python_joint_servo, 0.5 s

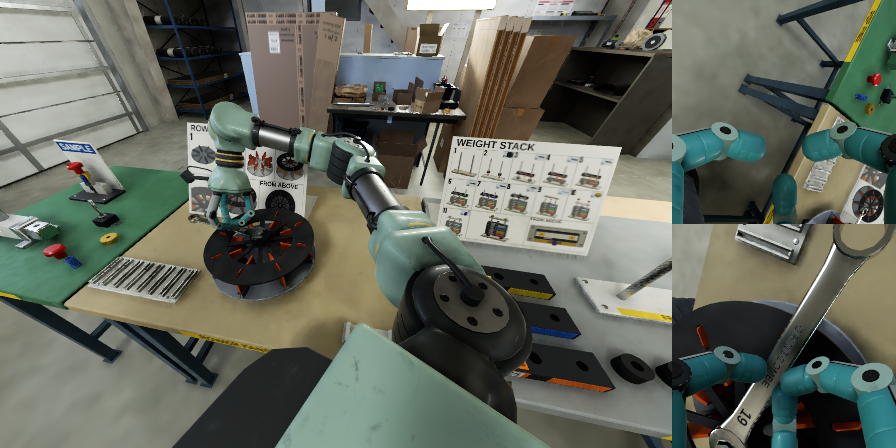R joints 89 46 -76 76 150 -119 147, 543 -257 117, -12 39 -91, 27 -87 -41, 8, tips 0 -22 135, 5 3 132, -6 4 132. L joints 83 63 -46 116 124 -117 -91, 506 318 241, 54 -19 -82, 84 8 54, 30, tips 0 23 132, 20 -12 132, -20 -11 133. Torso joints 226. Base. Head -54 40. Camera 76 -68 491, 45 -62 -65, -81 -59 0
right.servo_j([1.561, 0.799, -1.331, 1.330, 2.613, -2.069, 2.559])
right.gripper.move(0.008)
right.move_thumb(0.000, -0.022, 0.135)
right.move_index(0.005, 0.003, 0.132)
right.move_middle(-0.006, 0.004, 0.132)
left.servo_j([1.456, 1.105, -0.808, 2.022, 2.169, -2.036, -1.584])
left.gripper.move(0.030)
left.move_thumb(0.000, 0.023, 0.132)
left.move_index(0.020, -0.012, 0.132)
left.move_middle(-0.020, -0.011, 0.133)
torso.move(0.226)
base.move(0.000, 0.000, 0.000)
head.move(-0.940, 0.704)

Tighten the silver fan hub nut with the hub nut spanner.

right.servo_j([1.561, 0.843, -1.333, 1.364, 2.570, -2.001, 2.630])
right.gripper.move(0.000)
right.move_thumb(0.000, -0.010, 0.127)
right.move_index(-0.006, -0.003, 0.123)
right.move_middle(0.005, -0.003, 0.123)
left.move_thumb(0.000, 0.024, 0.132)
